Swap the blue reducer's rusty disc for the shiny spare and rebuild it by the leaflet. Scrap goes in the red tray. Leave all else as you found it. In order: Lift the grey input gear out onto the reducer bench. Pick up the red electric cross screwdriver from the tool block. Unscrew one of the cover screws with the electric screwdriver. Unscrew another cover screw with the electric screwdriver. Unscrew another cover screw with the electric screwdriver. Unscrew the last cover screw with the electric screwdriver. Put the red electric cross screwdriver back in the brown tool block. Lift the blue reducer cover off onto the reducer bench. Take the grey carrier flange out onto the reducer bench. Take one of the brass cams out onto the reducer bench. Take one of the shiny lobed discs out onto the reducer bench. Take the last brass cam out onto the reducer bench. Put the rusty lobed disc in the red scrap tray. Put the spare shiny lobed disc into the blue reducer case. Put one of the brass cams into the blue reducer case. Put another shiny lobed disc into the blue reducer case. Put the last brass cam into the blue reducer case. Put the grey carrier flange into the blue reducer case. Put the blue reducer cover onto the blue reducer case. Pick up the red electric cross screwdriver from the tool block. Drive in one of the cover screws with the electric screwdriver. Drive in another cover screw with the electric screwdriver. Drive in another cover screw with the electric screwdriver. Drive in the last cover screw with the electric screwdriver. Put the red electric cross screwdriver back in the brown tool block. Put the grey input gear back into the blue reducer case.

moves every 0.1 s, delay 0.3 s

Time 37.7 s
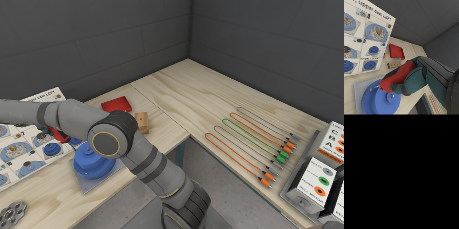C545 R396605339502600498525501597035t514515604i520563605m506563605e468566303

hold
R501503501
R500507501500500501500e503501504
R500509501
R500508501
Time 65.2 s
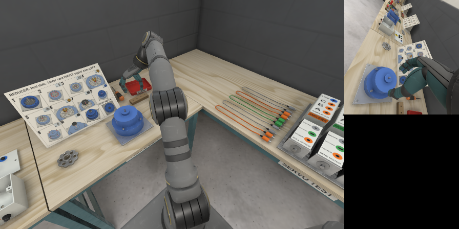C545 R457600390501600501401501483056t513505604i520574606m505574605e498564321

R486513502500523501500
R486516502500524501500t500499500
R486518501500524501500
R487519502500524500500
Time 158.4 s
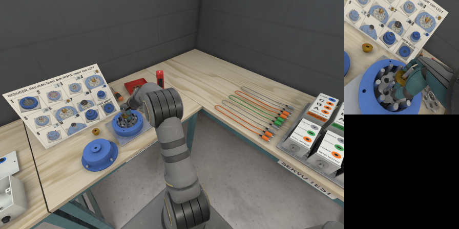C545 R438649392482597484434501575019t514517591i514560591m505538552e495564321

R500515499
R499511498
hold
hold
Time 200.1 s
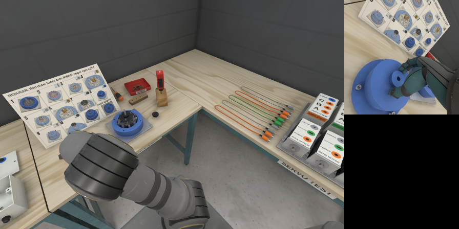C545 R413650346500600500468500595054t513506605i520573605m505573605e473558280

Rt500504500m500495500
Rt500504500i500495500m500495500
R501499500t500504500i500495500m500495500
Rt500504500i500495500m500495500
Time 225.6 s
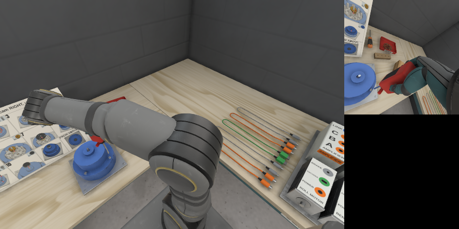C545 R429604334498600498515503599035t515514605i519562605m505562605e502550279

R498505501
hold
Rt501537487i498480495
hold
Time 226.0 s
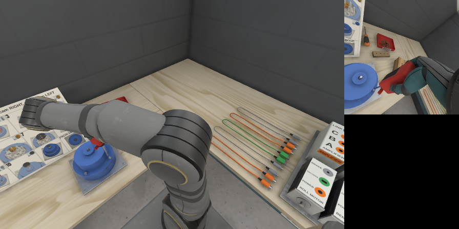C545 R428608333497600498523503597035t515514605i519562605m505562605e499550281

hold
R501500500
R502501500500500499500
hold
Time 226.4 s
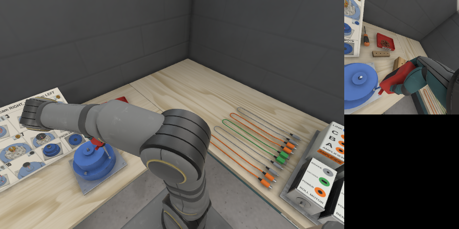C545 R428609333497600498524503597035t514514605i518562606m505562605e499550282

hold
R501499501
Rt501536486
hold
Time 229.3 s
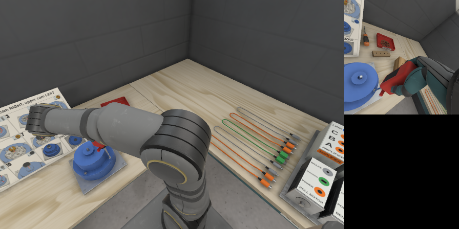C545 R429609334496600500523501597035t511513604i520561605m505561605e499547282

hold
hold
hold
hold
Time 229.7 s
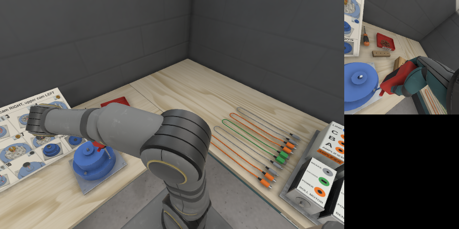C545 R429609334496600500523501597035t512513604i520561605m505561605e499547282

hold
hold
hold
hold
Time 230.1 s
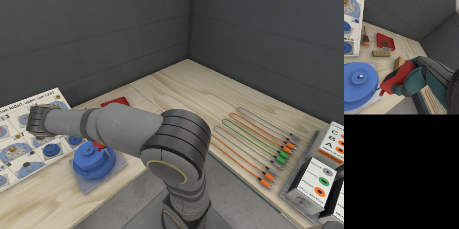C545 R429610334497600500523501597035t511513604i520561605m505561605e499547282

hold
hold
hold
hold
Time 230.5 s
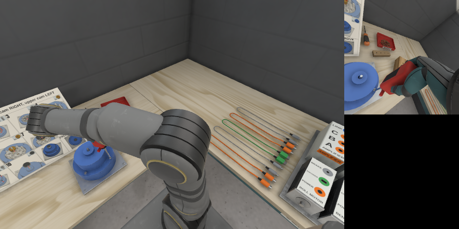C545 R432608336497600500525501597035t512513604i520561605m505561605e501546283

hold
hold
hold
hold
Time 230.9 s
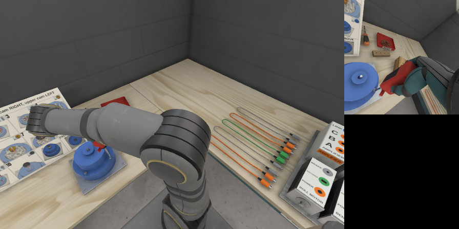C545 R429610334497600500524501597035t512513604i520561605m505561605e499547282

hold
hold
hold
hold
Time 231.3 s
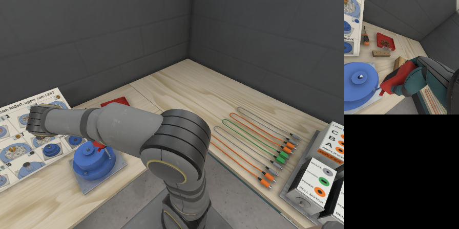C545 R429610334497600500524501597035t512513604i520561605m505561605e499547282

R500504501
R500501501
R500496501
R500492501
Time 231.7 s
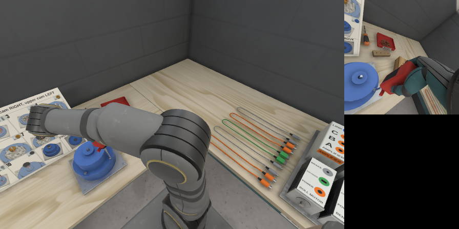C545 R429610334497600500524501597035t512513604i520561605m505561605e499547282

R500489501
R500488501
R500492501
hold
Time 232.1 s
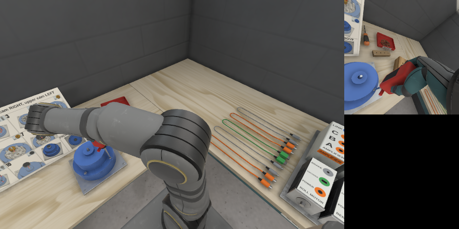C545 R428611334497600499524501597035t512513604i521561605m505562605e499550282

hold
hold
R500502501500500499500
R499506500
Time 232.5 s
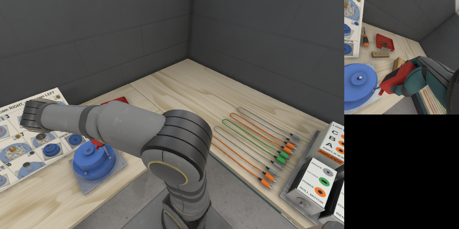C545 R428608334497600499524501597035t512513604i521561605m505562605e499550281

R499508500500500498500
R500508500
R500507501
R501508501
R500507501
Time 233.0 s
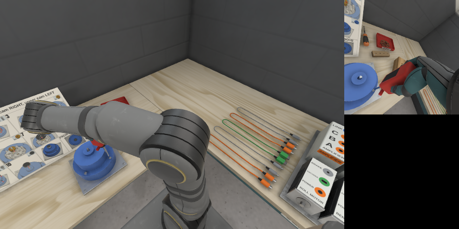C545 R428610333498600500524501597035t512513604i521561605m505562605e498550282

R501506501
R500506501499500500500
hold
hold
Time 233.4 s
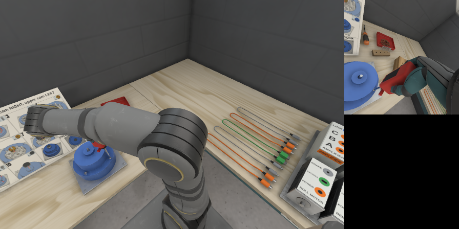C545 R428613333499600500524500597035t512513604i521561605m505562605e498550282

hold
R501505501
hold
Rt511536488i497483495m498480493
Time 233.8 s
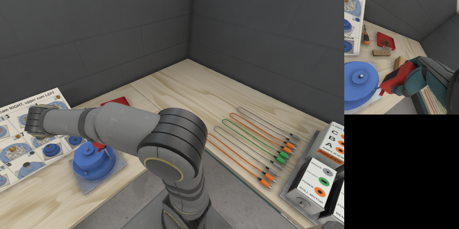C545 R427613334498600499523501597035t510513604i521561605m506562605e497550283

Rt514536488
hold
Rt517536488m497478492
hold
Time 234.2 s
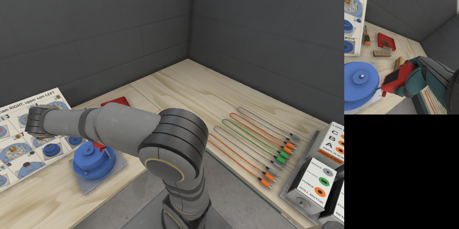C545 R427613334498600500522500598034t503515603i522560605m507564605e498550282

Rt519536488
hold
hold
Rt520537487i496483495
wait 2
Rt521537487
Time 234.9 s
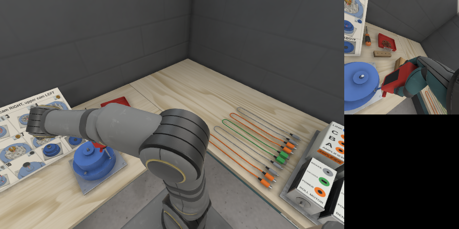C545 R427613334497600500521500598034t504515603i521560605m507564605e498550282

hold
Rt522537486
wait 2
R501501501
R501498501499503499500
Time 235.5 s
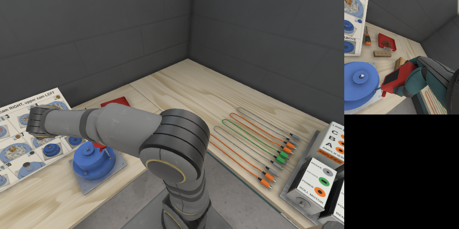C545 R427613334498600500521500598035t506514603i521560605m506564605e498550282

R501497501499500499500
R501497501500497500500
R501498501500492500500
R501497501500489500500
R501496501499490500500
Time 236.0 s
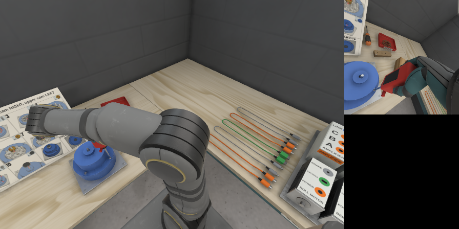C545 R427613334499600499520501598035t507514603i521560605m506564605e498550282

R500495501499493500500t518538485
R500490500
R500485498500501500500
R500484494500506500500
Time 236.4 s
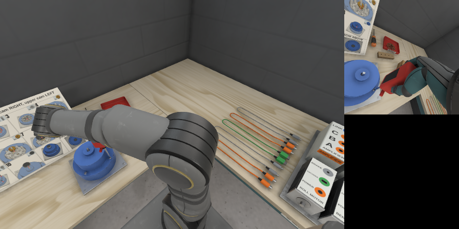C545 R428612334499600499506501600036t511513604i520561605m505562605e501550280

R499484488501511501500t503537487m500481493
R498484479501515501500
R495483472501517501500
R485489465499514500500
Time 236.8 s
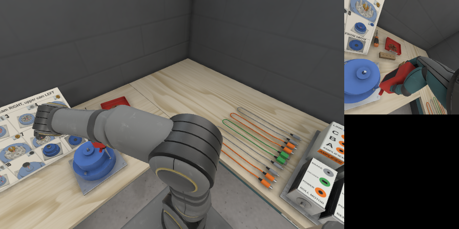C545 R428612333500600498504502600036t514514604i520562606m505563606e502550279

R472499465499509499500
R460502470
R457503479
R463502490t503536487m499481493
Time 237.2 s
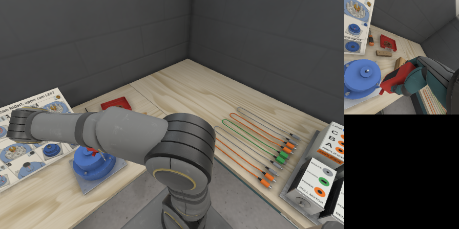C545 R426607325498600500520501598035t512514604i520562606m506563606e499550280

R473502497
R486501501
hold
hold
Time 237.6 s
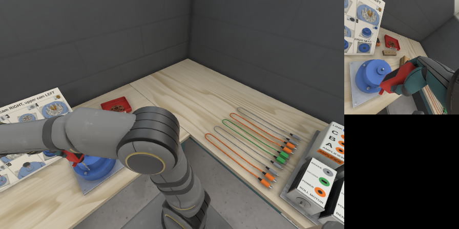C545 R412608316499600499524501597035t512514604i520562606m506563606e487553286

hold
R501499501499500501500
hold
R501500501498500500500
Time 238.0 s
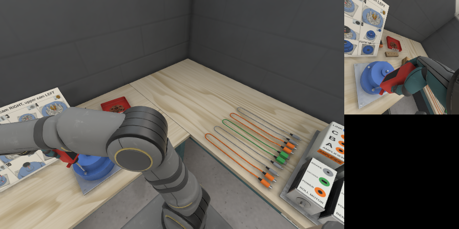C545 R408609316499600499524501597035t511514604i520562606m506563606e483554288

R501500501498500500500
hold
hold
hold
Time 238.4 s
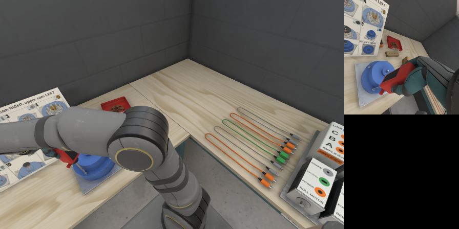C545 R408609316499600498524503597035t511514604i520562606m506563606e484554288

R500499500499500500500
R500501500
R500503500
R501506501
R501507501
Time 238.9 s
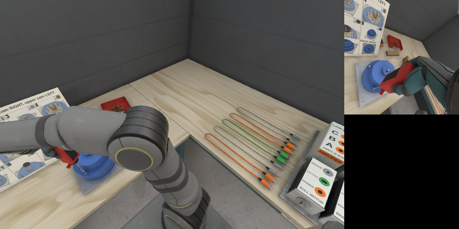C545 R408609316499600496524504597035t511514604i520562606m506563606e484554288

R501507501
R500508501
R500511500
hold
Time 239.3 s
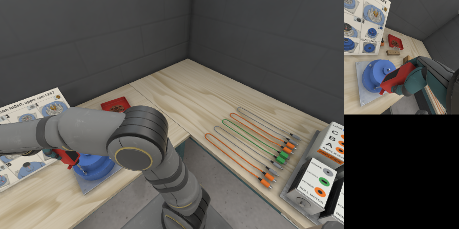C545 R408611316498600496524504597035t511514604i520562606m506563606e483554288

hold
hold
hold
hold
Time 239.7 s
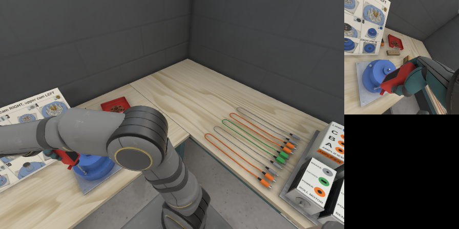C545 R409609316498600497524504597035t510514604i520561605m506562605e484552289

hold
R500509501
hold
hold
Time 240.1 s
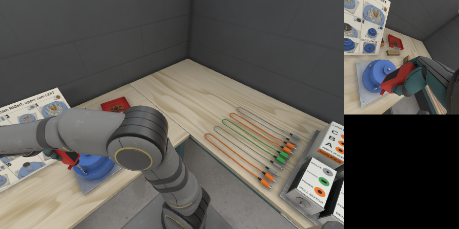C545 R409609316498600497524504597035t510514604i520561605m506562605e484552289

hold
hold
hold
hold
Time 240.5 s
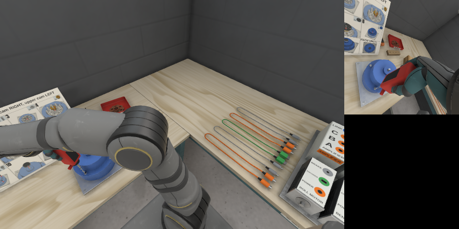C545 R409609316498600497524504597035t510514604i520561605m506562605e484552289

hold
hold
hold
hold
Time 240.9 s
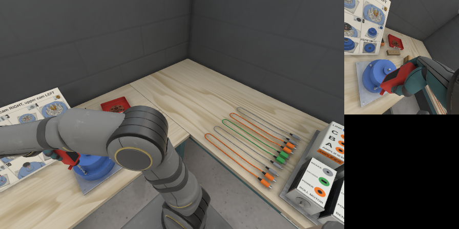C545 R412611317498600497525504597035t510514604i520561605m506562605e487553289

hold
hold
hold
R500506501499500499500
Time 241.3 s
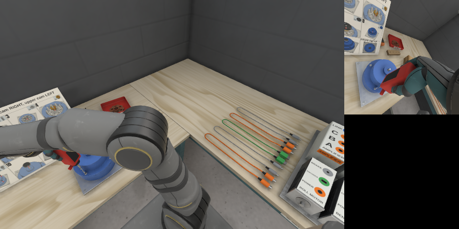C545 R412611317498600497525504597035t510514604i520561605m506562605e487553289

Rt512535488i498483495m497479492
Rt516535489i497483495m496478492
hold
Rt517535488m497477492
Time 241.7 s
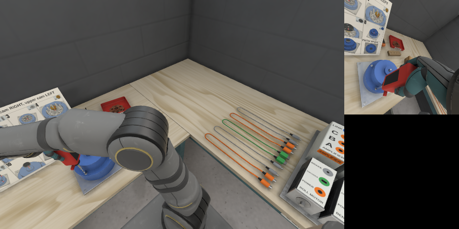C545 R408613316497600497522503598034t502516603i521560605m508565605e484554288

hold
Rt518535488
R502505501
R502502501t518536488
R502499501499502498500t519536487
R502498501499500498500
R501498501499497498500
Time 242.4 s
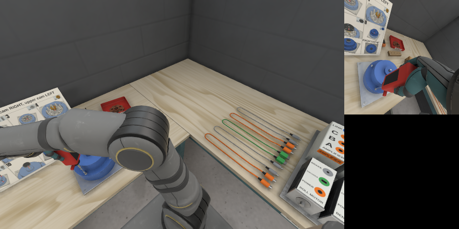C545 R408613316497600497521503598034t504515603i522560605m509565605e484554288

R501498501499492499500t519537486i496482494m495477491
R501498501499489499500
R501498501499488499500
R501498501499490499500t518537486m498478492
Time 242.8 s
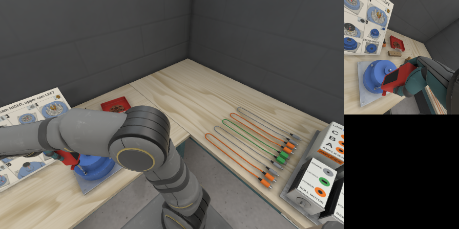C545 R408612316498600497519503598035t506515603i522560605m509564606e485554288

R501494500499494500500
R500490500
R498487500500502500500
R496485501500505500500
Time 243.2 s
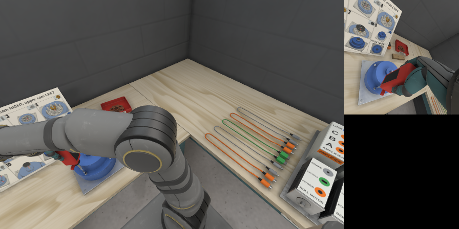C545 R408612316500600496503504600036t510514604i520561605m505564606e488553286

R491485501500510501500t505537487i498482495m500480492
R486484502500514501500
R479483504501517501500
R474484508500518501500
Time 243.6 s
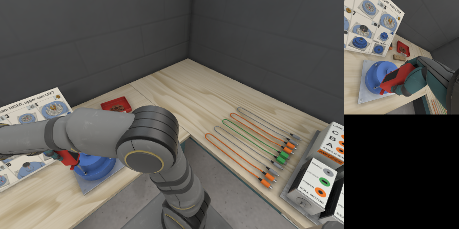C545 R408612315501600495501505600036t512514604i520561605m504563606e488553286

R468498520500513500500t504537487m500482493
R466501531
R473501540
R483501543t503536487
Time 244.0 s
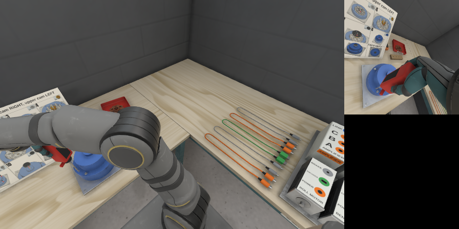C545 R401607317499600496518504598035t512514604i519562605m505563605e478557290

R493501537
R499501527
R501500515
hold
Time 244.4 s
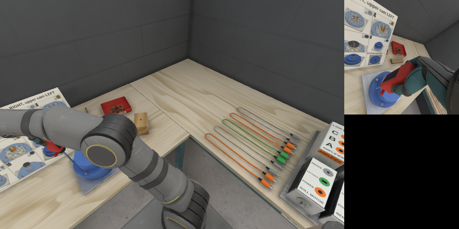C545 R391608328500600495524504597035t511514604i520562605m505563606e466566295

hold
Rt503536487
hold
R501499501
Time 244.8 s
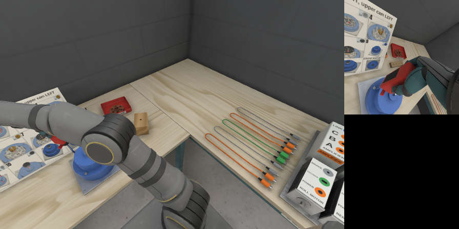C545 R390609335499600496524504597035t510514604i520562605m506563606e464568298

R501499501500500501500
R502500501501500502500
R502500501501500503500
R502501501
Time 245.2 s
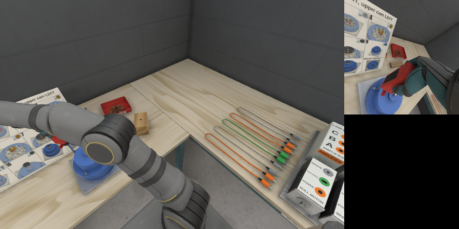C545 R390609335499600496524504597035t508514604i520561605m506564606e465568298

hold
R501499501500500501500
hold
hold
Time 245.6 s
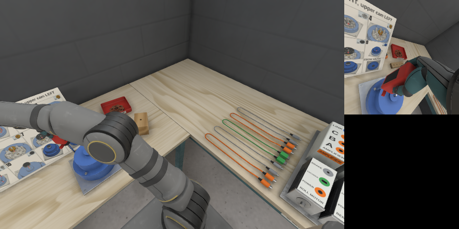C545 R391609335497600497523504597035t507515604i520561605m506564606e466567297

hold
R501500500
R501501500501500501500
R501504500
R501505501
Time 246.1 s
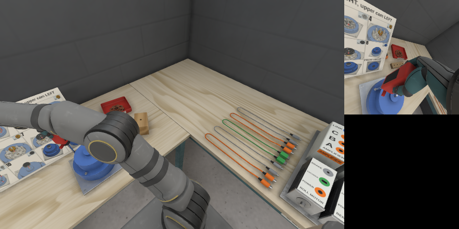C545 R391610335496600497523504597035t507515604i520561605m506564606e467566297

R501507501
R501507501
R500509500
R500512501t508535488
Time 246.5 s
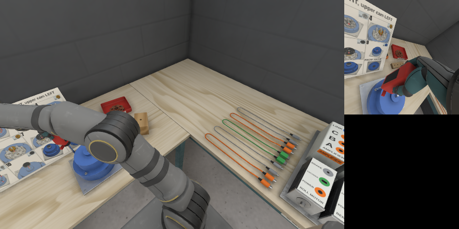C545 R391611335495600498523503597035t507515604i520561605m506564606e467566297

hold
hold
R499511500
Rt509536488m499481494
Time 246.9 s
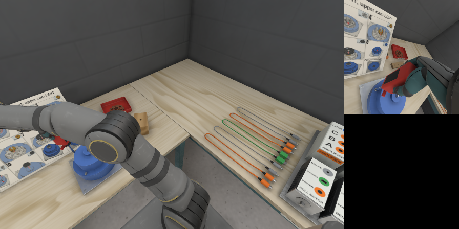C545 R395610337494600498525503597035t506515604i520561605m506564605e471564298

hold
hold
hold
hold
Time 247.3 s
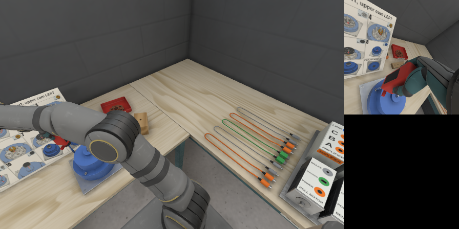C545 R391609336494600498524503597035t507514604i520561605m506563605e468563298

hold
hold
hold
R499509501
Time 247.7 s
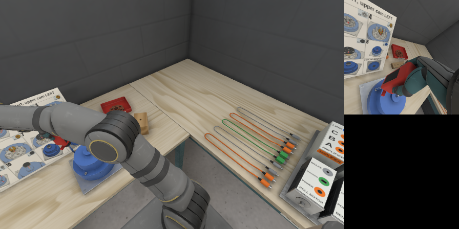C545 R392609336494600498524503597035t508514604i520561605m506563605e468563298

hold
hold
hold
hold
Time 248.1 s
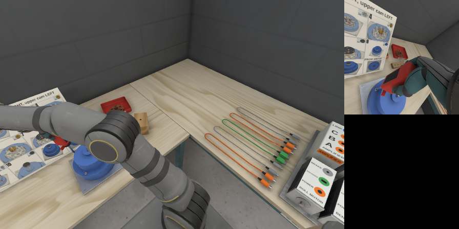C545 R392610336494600498524503597035t508514604i520561605m506563605e468563298

hold
hold
hold
hold
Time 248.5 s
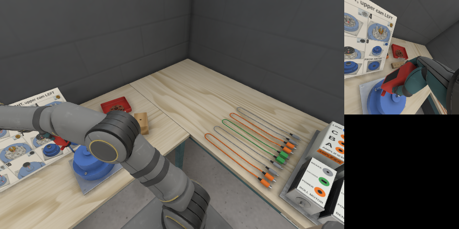C545 R392610336494600498523503597035t508514604i520561605m506563605e468563298

hold
Rt515535488m497478492
hold
Rt517535488
